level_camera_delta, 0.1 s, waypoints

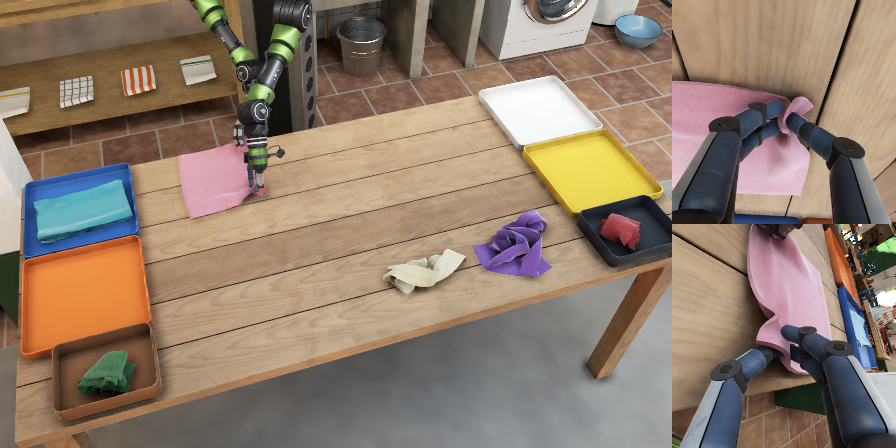R -315 1355 1586, -32 47 -82, -61 -77 -20, 0, tips 0 -8 147, 12 5 147, -12 6 148. L -253 1366 1395, -13 99 -4, 32 0 -95, 1, tips 0 9 144, 12 -8 147, -12 -10 146. Base. Camera 1393, 0 74 67, 100 0 0

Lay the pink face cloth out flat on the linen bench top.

R524501494500500501501t500512494i500492497m500490496 L524502494499500501499t500494498i500508497m500503499 B499500500
